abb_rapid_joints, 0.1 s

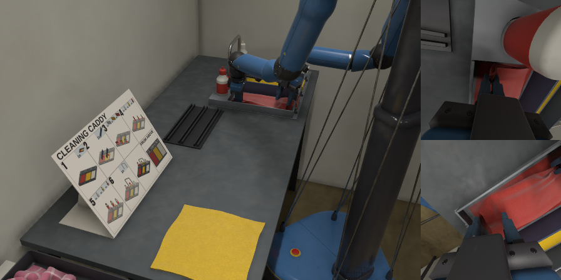R joints -37 3 87 1 -82 -73, 406 30 880, 12 10 -99, 93 33 14, 47. L joints 0 13 68 12 -71 38, 546 170 851, 17 -20 -96, 63 -73 27, 8. Torso joints 831. Base. Camera -764 1094 1708, 71 -42 -56, -51 -86 0
T_ROB_R: MoveAbsJ [-36.8,3.0,87.4,0.5,-81.7,-73.1], vmax, fine, tool0;
T_ROB_R: g_MoveTo 47.2;
T_ROB_L: MoveAbsJ [-0.1,13.2,68.1,12.2,-71.5,37.6], vmax, fine, tool0;
T_ROB_L: g_MoveTo 8.2;
Set_torso [831.3];
Set_base [0.0,0.0,0.0];

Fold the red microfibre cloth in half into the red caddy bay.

T_ROB_R: MoveAbsJ [-36.4,3.2,87.5,0.2,-82.3,-64.9], vmax, fine, tool0;
T_ROB_L: MoveAbsJ [-0.1,13.3,68.0,12.2,-71.4,37.6], vmax, fine, tool0;
T_ROB_L: g_MoveTo 8.1;
Set_base [0.0,-0.1,0.0];
